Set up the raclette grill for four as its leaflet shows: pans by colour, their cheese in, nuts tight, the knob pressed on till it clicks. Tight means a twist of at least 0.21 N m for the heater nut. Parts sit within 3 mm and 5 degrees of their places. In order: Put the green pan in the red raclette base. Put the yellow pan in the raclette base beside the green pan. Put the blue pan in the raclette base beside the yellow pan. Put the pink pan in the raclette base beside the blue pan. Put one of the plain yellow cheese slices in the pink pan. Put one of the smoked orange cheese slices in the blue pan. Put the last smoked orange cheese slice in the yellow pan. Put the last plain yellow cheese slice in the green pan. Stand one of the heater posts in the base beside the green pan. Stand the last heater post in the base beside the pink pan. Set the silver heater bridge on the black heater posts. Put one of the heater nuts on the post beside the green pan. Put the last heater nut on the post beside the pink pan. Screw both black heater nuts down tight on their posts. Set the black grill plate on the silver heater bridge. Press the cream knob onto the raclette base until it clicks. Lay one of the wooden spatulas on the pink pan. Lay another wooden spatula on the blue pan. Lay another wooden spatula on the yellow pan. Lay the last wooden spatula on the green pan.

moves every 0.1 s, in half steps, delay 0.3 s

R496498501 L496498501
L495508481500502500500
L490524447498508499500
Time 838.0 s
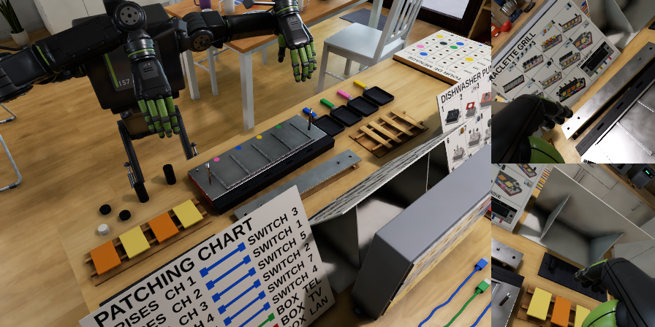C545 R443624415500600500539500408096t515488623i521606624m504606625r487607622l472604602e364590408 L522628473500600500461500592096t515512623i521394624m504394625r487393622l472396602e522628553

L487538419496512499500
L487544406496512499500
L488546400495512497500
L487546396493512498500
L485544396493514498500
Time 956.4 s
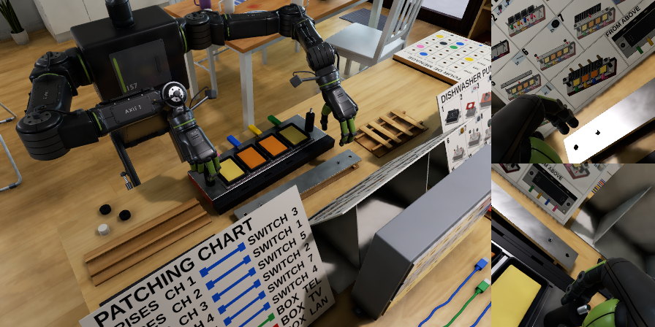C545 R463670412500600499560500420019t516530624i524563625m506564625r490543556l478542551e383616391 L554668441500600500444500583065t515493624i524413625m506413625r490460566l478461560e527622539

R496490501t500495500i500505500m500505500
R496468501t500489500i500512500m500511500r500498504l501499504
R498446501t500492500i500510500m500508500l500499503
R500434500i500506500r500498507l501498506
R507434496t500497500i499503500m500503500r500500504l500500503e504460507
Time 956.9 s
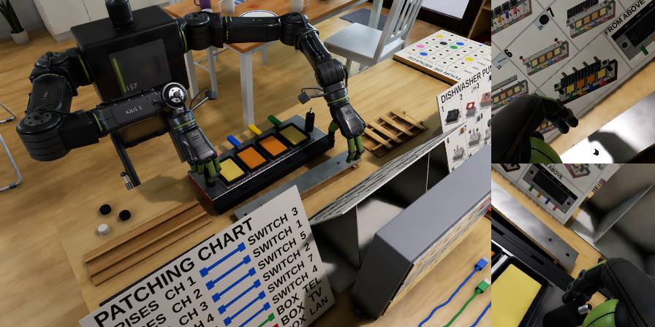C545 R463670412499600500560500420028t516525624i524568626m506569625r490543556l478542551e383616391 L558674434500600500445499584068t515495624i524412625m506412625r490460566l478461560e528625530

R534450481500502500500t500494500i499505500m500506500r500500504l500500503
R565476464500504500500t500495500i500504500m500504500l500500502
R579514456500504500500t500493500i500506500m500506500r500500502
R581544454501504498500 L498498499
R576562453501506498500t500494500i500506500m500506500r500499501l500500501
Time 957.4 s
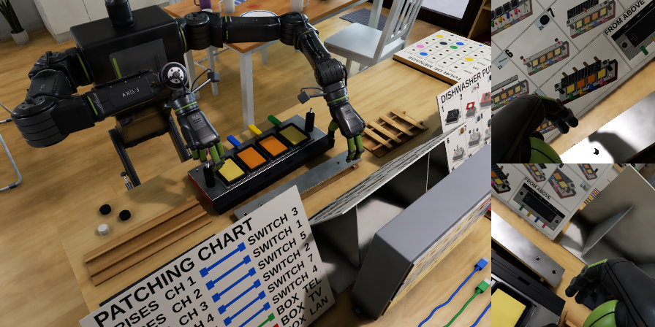C545 R468655409499600499559500419049t515515624i523579626m506579625r490541564l478540557e384608393 L558674434500600500445500584068t515495624i524412625m506412625r490460566l478461560e528625530

R573568454t500495500i500505500m500505500r500499501
R564560460498504499500m500504500e554538531
R549548468l501499501e545528529
R526526481e525516518
Re508508506
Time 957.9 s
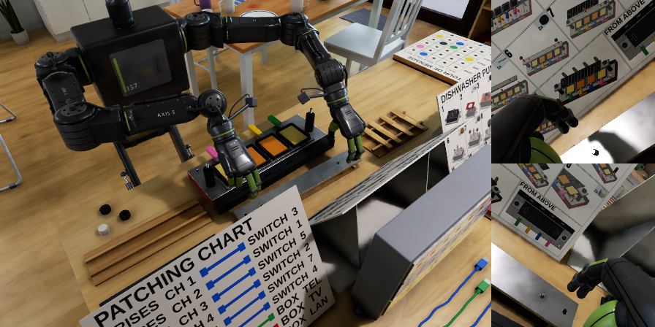C545 R490669397499600501556502417065t515507625i524587626m506587625r490540566l478540559e399616399 L558674434500600500445500584068t515495624i524412625m506412625r490460566l478461560e528625530

hold
R496496501
hold
hold
R499500502
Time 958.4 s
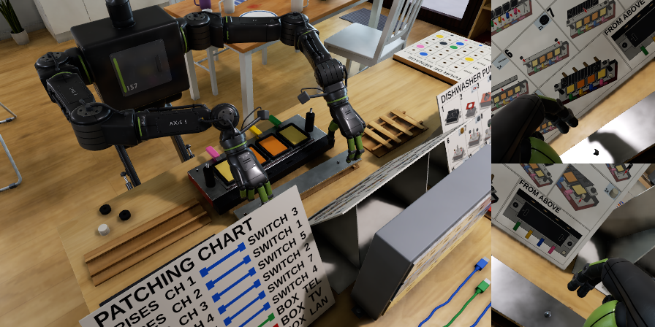C545 R495673393499600500555500417067t515506625i524588626m506588625r490540566l479539560e404620402 L558674434500600500445500584068t515495624i524412625m506412625r490460566l478461560e528625530

R501500502
hold
hold
hold
R499528498 L499526496
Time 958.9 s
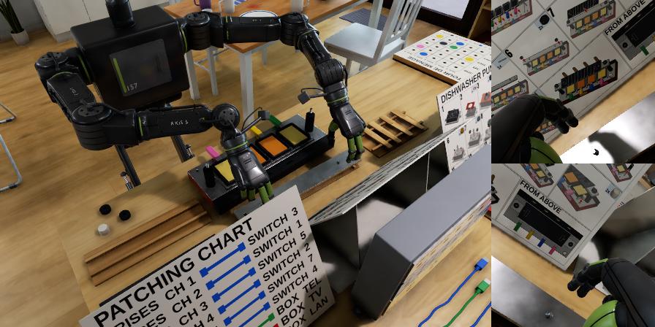C545 R496674393499600500555500417067t515506625i524588626m506588625r490540566l479539560e405620403 L558674434500600500445500584068t515495624i524412625m506412625r490460566l478461560e528625530

R501556498502500499500e506552507 L498554492
R502558499e504552507 L497558495500498500500
R500540500e504534507 L498540499
R499518502e503514505 L497520503
R497502503
hold
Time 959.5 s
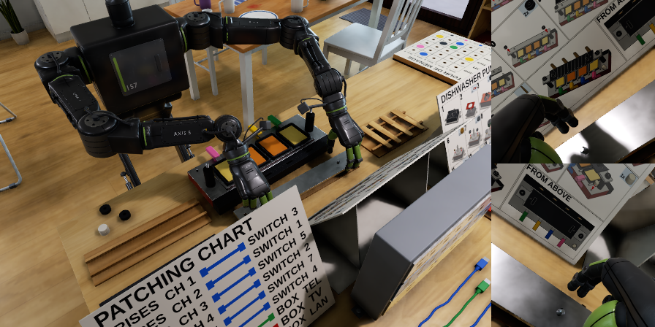C545 R496683393499600501555501417067t515506625i524588626m506588625r490540566l479539560e406627404 L558683433500600500445499583068t515495624i524412625m506412625r490460566l478461560e528628528

R496498501t500505500i500496500m500494500 Lt500492500i500507500m500506500
Rt500511500i500490500m500488500 Lt500496500i500502500m500501500
R498500499i500490500 L498498501t500489500i500505500m500504500r500499499l501500499
Rt500501500i500501500m500500499l500500499 L498498501t500495500i500506500m500505500r500499500l501500500
R496498501t500508499i500501500m500499499r500500498l500500498 Lt500496500i500506500m500505500
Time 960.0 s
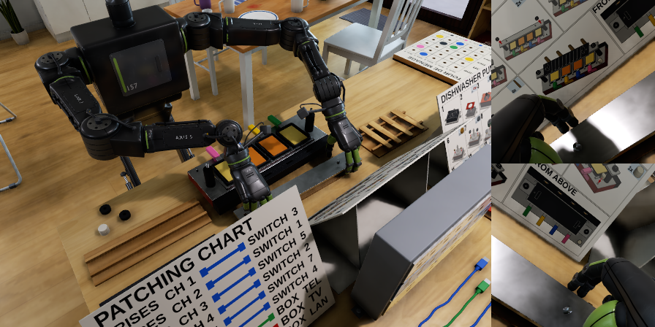C545 R496685393500600501555501417065t515507625i524587626m506587625r490540566l479539560e406629404 L558686433500600500445500583065t515493624i524414625m506413625r490460566l478461560e528629528

Rt501517497i499497499m500495498r500500497l500500497 Lt500502500i500500501m500501500r500500501
Rt501519497i499493499m500492498l501500497 Lt500492500i500503500m500502500r500500499l500500499
Rt501521496i499488498m500486497r500500497 Lt501483498i499507499m500506499r500500497l500500497
Rr500500497l501501497 Lt502477496i499511498m500509498
Lm500509498r500500497l501500497
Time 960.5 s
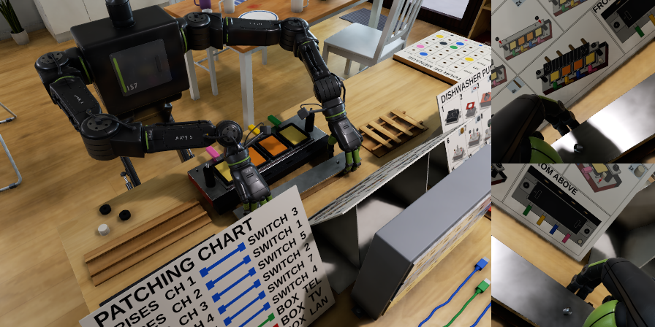C545 R496686393500600501555501417052t515515624i524582626m506582625r490540564l479539558e406629404 L558686433500600500445500583054t515487624i524418625m506418625r490459566l479461560e528629528

Rt501521496m499487498r500500497l500500498 Lt501478496i499512499m500511498r500500497
Rl500500498 Ll501499498
Rr499501497l500500498 Lr500500497l500500498
Ll500500498
Lr500500497l500500498
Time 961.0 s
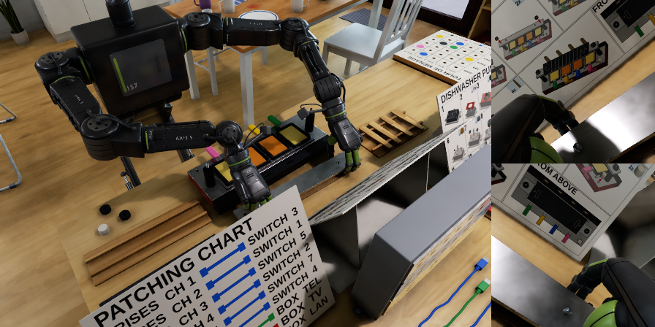C545 R496686393500600501555501417050t515515624i523580625m507580625r491540560l479540554e406629404 L558686433500600500445500583051t515484624i524419625m507419625r490460562l479461556e528629528

R496496501r500501499l500501499
R494494502
Lt502478496m499510498r499499498l500499499
R496496499t501522496r500501499l500501499
hold
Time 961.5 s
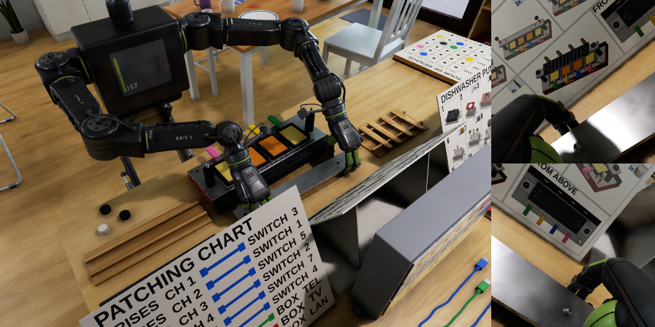C545 R496686393499600501555501417050t515515624i523580625m506580625r490541557l479540552e406629404 L558686433500600500445500583051t515485624i524419625m507419625r491460558l479460553e528629528

Lr500498499l500499499
R496482501 L497484503
R495460503 L497462505
R483442513499500498500 L486442516
R465434530499498498500 L467432538
R453432541500498500500 L450430555500496500500
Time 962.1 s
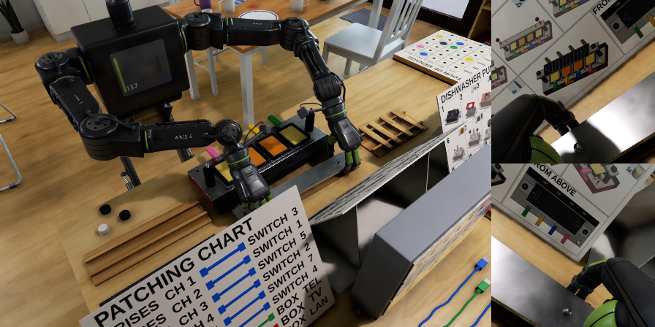C545 R496684393500600501555501417050t515515624i523580625m506580625r490542556l478541551e405629403 L558684433500600500445499583051t515485624i524419625m506419625r490457556l478459551e528629528

R449428549500498500500e475460484 L446430560e493476558
R449432551501496502500e476458486 L446434560500496500500e492478556
R448438553 L445436558501496502500e489482553
R446442556502498501500 L441438557501496502500
R445444558502496499500 L436442563502496501500
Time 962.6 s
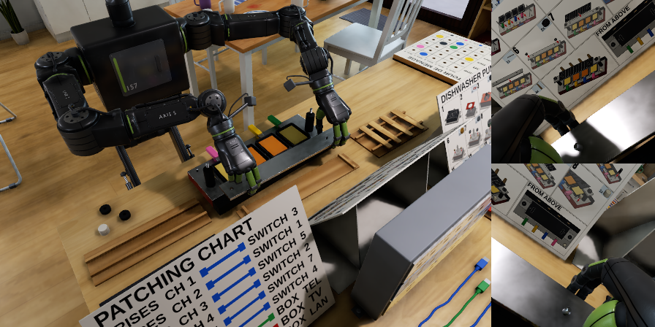C545 R487667403501600500557500418050t516515624i524580625m506580625r490542556l478541551e399620399 L548668445500600500443500582051t516485624i524419625m506419625r490457556l478459551e527623540

R448462555 L439462560502496499500
R458492544501498502500 L452490546
R472508528 L470508527501498502500
R489508511 L488506509
L496500501
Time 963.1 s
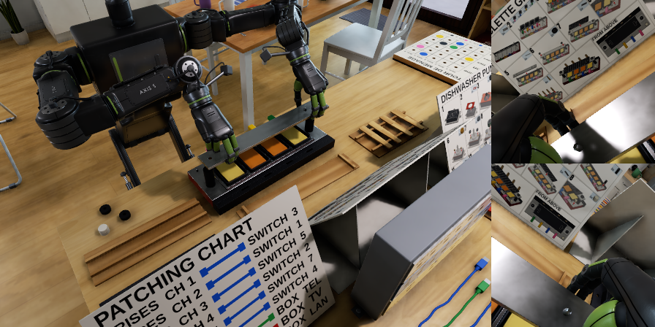C545 R473655417501600501559500420050t515515624i523580625m506580625r490542556l478541551e393612396 L533655460501600500440501580051t515485624i524419625m506419625r490457556l478459551e523620555

hold
R497496503
hold
hold
R499496502 L494494502
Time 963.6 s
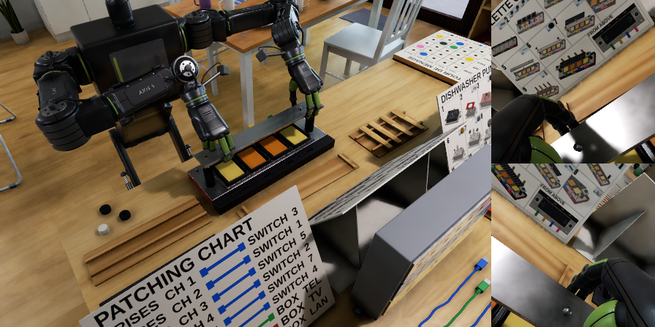C545 R471656419500600501560501420050t515515624i523580625m506580625r490542556l478541551e392613395 L531657462499600500440499580051t515485624i524419625m506419625r490457556l478459551e521620558

R499496502
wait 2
R498508501 L494504500
R499516496 L493512498
R499516496 L495514497
R497510497 L495510497
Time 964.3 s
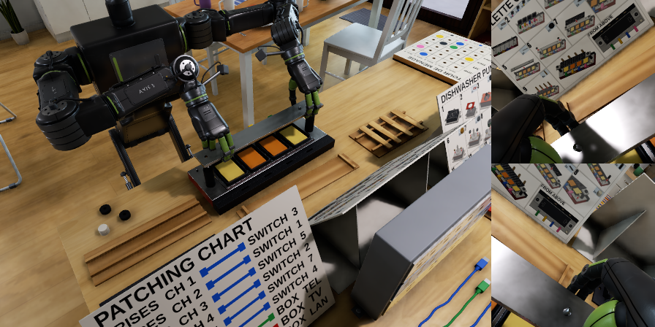C545 R471656419500600501560501420050t515515624i523580625m506580625r490542556l478541551e393613396 L531657463499600500440500580051t514485624i523419625m506419625r490457556l478459551e521620558

R496508499 L496508501
R496506501 L497508503
L499504502
hold
hold
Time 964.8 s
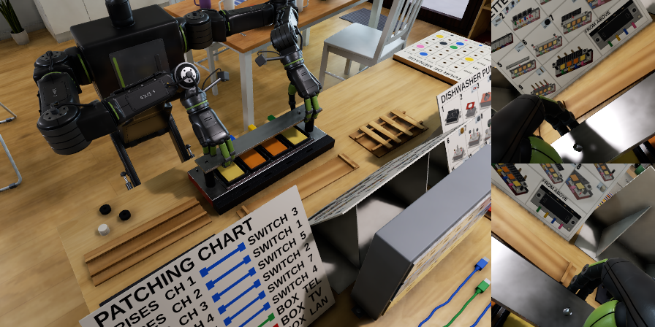C545 R471661418500600501560501420050t514515624i523580625m506580625r490542556l478541551e392616395 L530661462499600500440499580051t515485624i523419625m506419625r490457556l478459551e521621558

hold
R496498501
Ri500490499m500487496r499501500
R498500499 L498496499
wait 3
R496502501 L496504501
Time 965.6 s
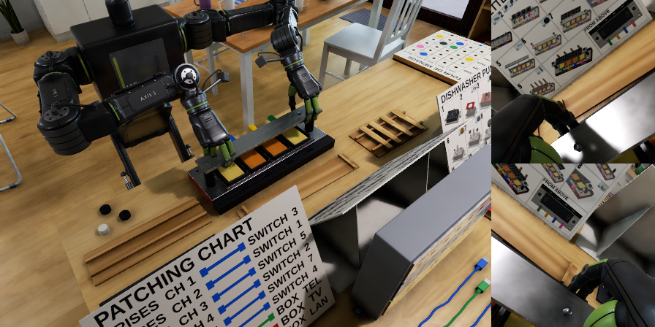C545 R471661418500600501560501420050t515515624i524580625m506580625r490543556l478541551e392616395 L531661462499600500440499580051t515485624i523419625m506419625r490457556l478459551e521621558

R497510503 L496510501t501478496
R496514501 L494514502
R496512501e502502501 L494512502
R496512501e502502501 L496508499
R498506501e502502501 L498504499
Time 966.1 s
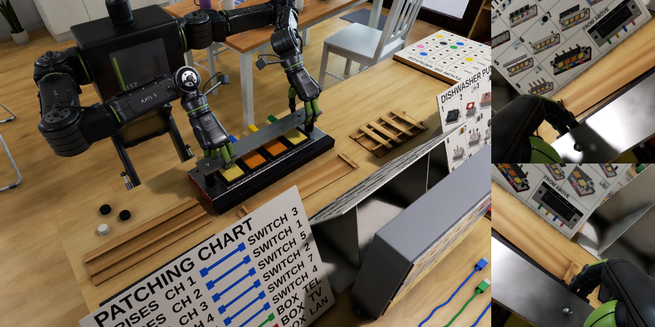C545 R471663418500600501560501420050t515514624i524580625m506580625r490543556l478541551e392617395 L531663462499600500440500580051t515485624i523419625m506419625r490457556l478459551e521621558

hold
hold
R498502501
hold
Rt502517498i499493500m500490498 L496500501t501483497i500509499m500507499
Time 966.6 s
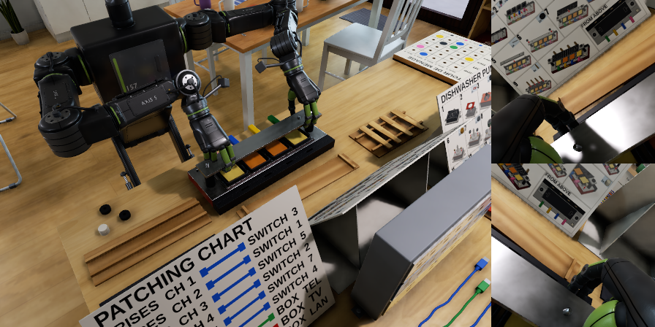C545 R471665418500600501560501420050t515514624i524580625m506580625r490543556l478541551e392618395 L530666462499600500440500580051t514485624i523419625m506419625r490457556l478459551e521622558

Rt501506500i500498500m500497500 Lt500494500i500503500m500503500
Rt500499500i500501500m500501500 Lt500501500i500499500m500499500
Rt500497500i500503500m500503500 Lt500503500i500497500m500497500
Rt500496500i500505500m500505500 Lt500505500i500495500m500495500
Rt500491500i500508500m500509500r500499502l500499504 L499498502t501510500i500492500m500492500r500500503l500500503
Rt500493500i500505500m500505500r500498506l500499503 Lt501508500i500496500m500496500r500501504l500501503
Rt500496500r500499504l501498505 Lt501504500r500502507l501502506
R496496499l500500503 Lr500501504l500501504
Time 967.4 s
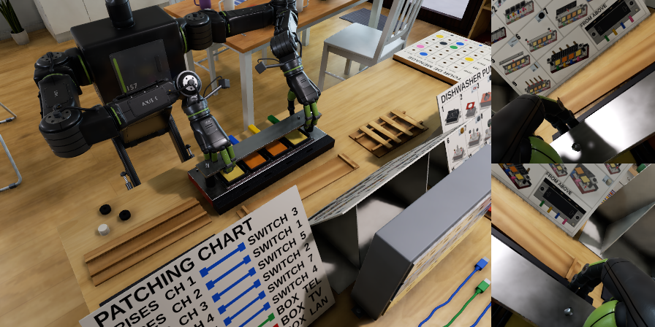C545 R471666418500600501560501420059t515510624i524584625m506584625r490543556l478541551e392618395 L530666462499600500440499580060t514489624i524415625m506414625r490457556l478459551e521622558

R496494499t500501500r500500502l500500503 L496494501r500499503l500500503
R498488501l500500503 L496488501r500500502l500500502
R497476503r500500502l501500502 L498476501r500500502
R492462500r500500502 L496466499r500502503l501501502
R472458487r500500502l501500501 L479462491500504500500t500495500i500503500m500503500r500501501l501501501
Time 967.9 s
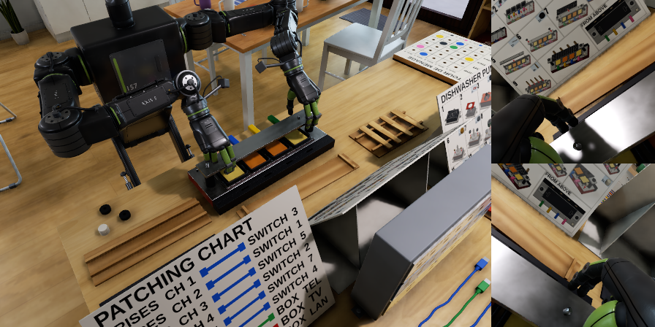C545 R471665418500600501560501420068t515505624i524588625m506588625r490541562l478540557e392618395 L530665462499600500440499580069t515495625i523411625m506411625r490458563l478460557e521622559

R445464471r500500502 L459466480500508500500t500498500i500502500r500501501e510492475
R419476461l500499501 L435474466500512500500t500494500i500503500m500503500e514490461
R402484458500502500500r500499501 L418486458502514499500t500501500i500501500m501500500e517490448
R394486458 L412494455501514498500t500494500i500504500m500503500r500500499
R396482457500502500500 L413496453500514500500t500501500i500501500m501500500r500499500
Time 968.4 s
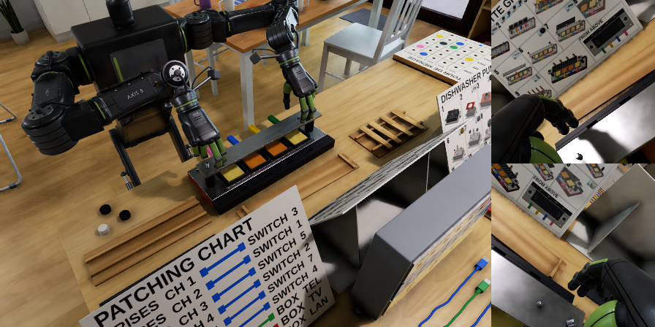C545 R464657414500600501560501420068t515505624i524588625m506588625r490541565l479540559e386614392 L525657460499600500443500582064t515492625i523414625m506414625r490460566l479461559e522621556

R399480456500502500500e386496493 L410496451500516500500t500493500i500503500m500504500
R403484455501502502500e389496503 L411494453500516500500t500501500i501500500m500501500r500500501
R401484454500502500500e379502512 L411494453500516500500t500494500i500504500m500503500r500500499
R397486455500502500500e378508522 L415494454498516501500t499500500i500502500m500502500r500501500
R395486455e376510533 L413492455498516501500t500494500i500503500m500503500
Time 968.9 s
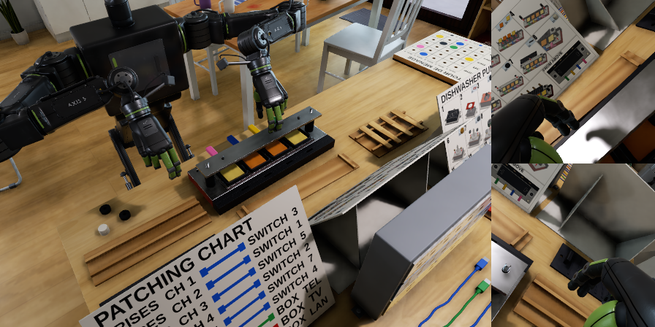C545 R437653402500600501558500419068t515505624i524588625m506588625r490540566l478539560e357613387 L502656447500600501455499589056t515487625i523417625m507417625r490459566l479461559e527619537

R396486457500502500500e379510544 L413492455500516500500t499500500i500502500m500503500r500500501
R396486457500504500500e386508555 L417494454500514500500t500495499i500503500m500503500r500499500
R397484457 L417496454500514500500t500500499
R397484457501502502500 L417496454500516500500t500495500i500503500m500502500
R397484455 L417496452498516501500t500501500i500501500m500501500
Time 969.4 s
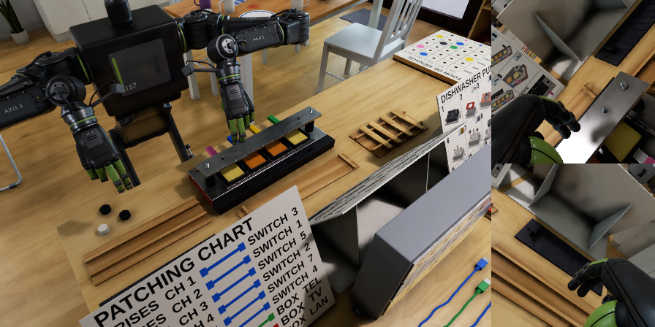C545 R409649389501600500557500418068t515505624i524588625m506588625r490540566l478539560e323615394 L479655434500600500469500595049t515484625i524420625m506420625r490460566l479461559e527616512

R399486456500502500500 L415506452498516501500m500501500e458496414
R405488461 L413518455500514500500e455502417
R424486473498502501500 L418524456498514501500e451506424
R450486482 L423528460498514501500
R477492492 L426532464498514501500
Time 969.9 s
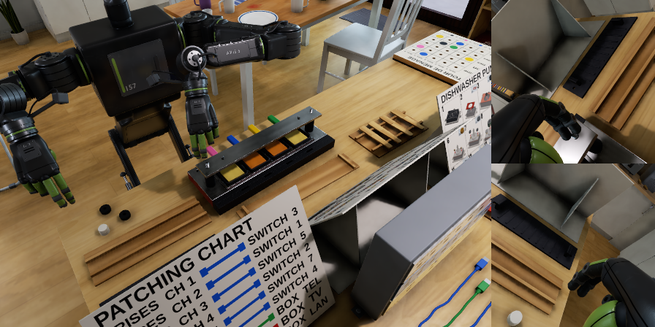C545 R381646377501600501555500416068t515505624i524588625m506588625r490540566l478539560e298619413 L456656420500600501483499598045t515483624i524423625m506423625r490459566l479461559e518615487

L422536463501516502500
L420536457501516502500
R501498504 L422534455498514501500t500499500i500501500
L418534458498514501500t500500501m500501500e433520450
L417534460498514501500e434516455
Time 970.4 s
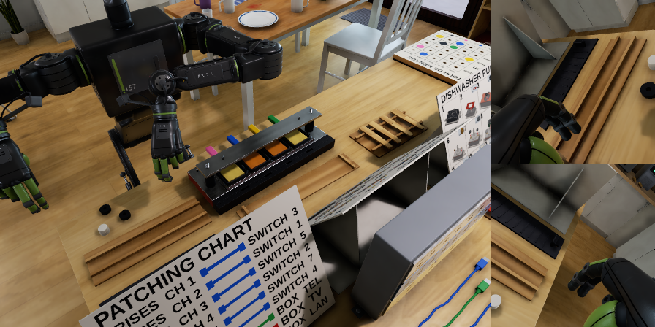C545 R372644373500600500555500416068t515505624i524588625m506588625r490540566l478539560e291620421 L434665408500600501496499600045t515483624i524423625m506423625r490459566l479461559e505619468

L419534459498514501500e427518457
L425530460498514501500e433520466
L441522466498512501500t500500499
L459516478498508501500
L480506489
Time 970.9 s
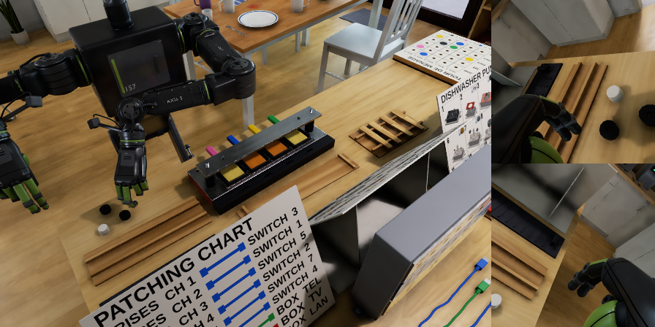C545 R372644373500600500554500416068t515505624i524588625m506588625r490540566l478539560e291620421 L412675396500600501510499600045t515483625i524424625m506424625r490459566l479461559e486624455

L496500499
hold
hold
hold
hold
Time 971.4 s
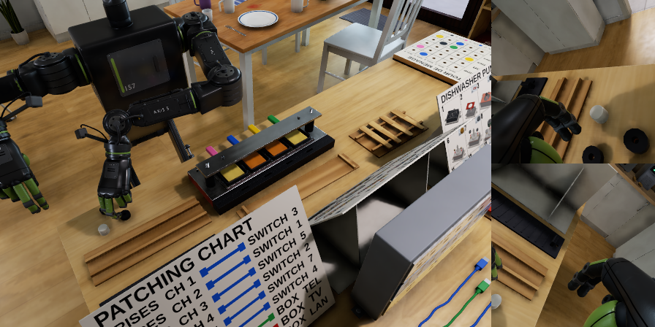C545 R372644373500600500554500416068t515505624i524588625m506588625r490540566l478539560e291620421 L404678391500600500514499599044t515483624i524424625m506424625r490459566l479461559e477627451

R503496503
L503498503
hold
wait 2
L498526501
L493552498e486556502
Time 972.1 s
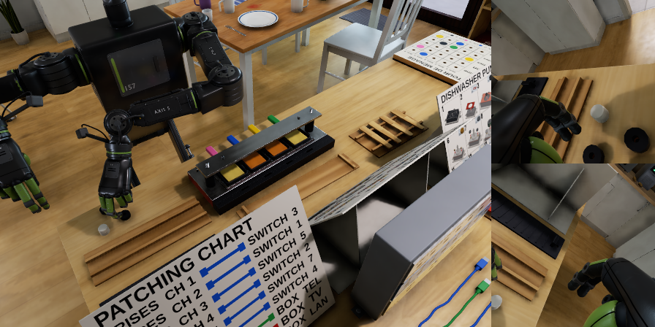C545 R372644373500600500554500416068t515505624i524588625m506588625r490540566l478539560e292620421 L405678391500600500514500599045t515483624i524424625m506424625r490459566l479461559e478627451

L493550498
L498532501
L501514502
hold
hold
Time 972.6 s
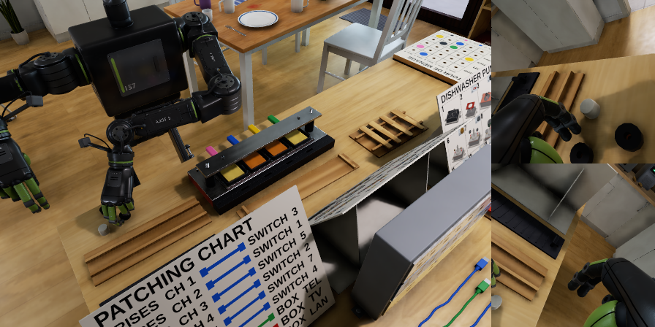C545 R372644373500600500554500416068t515505624i524588625m506588625r490540566l478539560e292620421 L404686390500600501514499599045t515483624i524424625m506424625r490459566l479461559e476635452

Lt500494500i500506500m500506500
L501498504t500488500i500512500m500512500
Li500512500m500512500
Lt500491500i500506500m500505500
L501498504t500502500
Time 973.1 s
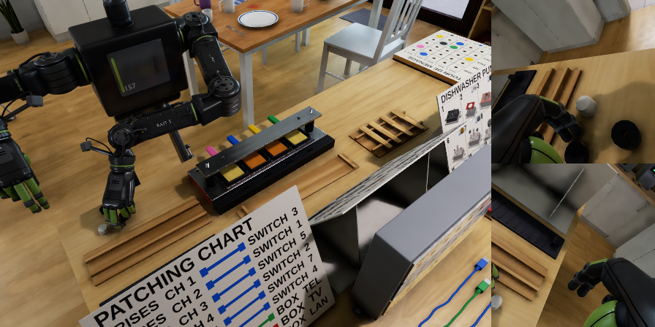C545 R372644373500600500554500416068t515505624i524588625m506588625r490540566l478539560e292620421 L404688390500600500514500599038t515480624i524427625m506427625r490459566l479461559e476636452

Lt500496499i499502499m500503499
Lt501490497i499506498m500507497r500500497l500500498
Lt501484496i499508498m499509497l501500497
Lt501488497i499505499m499507498
Lt501490498r500500497l501499497
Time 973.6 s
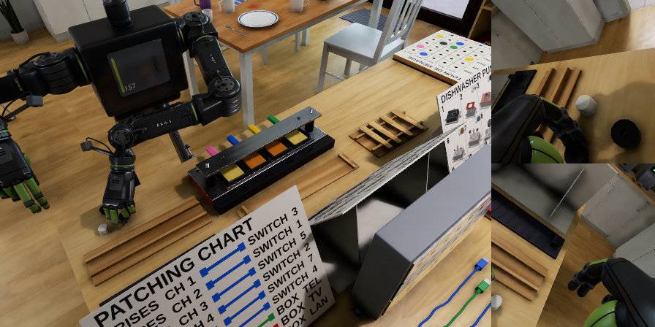C545 R372644373500600500554500416068t515505624i524588625m506588625r490540566l478539560e292620421 L404688391500600500514500599023t515473624i523436625m506434625r490459566l479461559e476636452

Lm500506498
Li500505499r499500497l500500498
Lr499500497l500500498
R503500505500498500500i500499500 L501496502
R509512512500486500500t500505500i500497500m500497500l501500499 L503484503t500489497r500499497l500499498
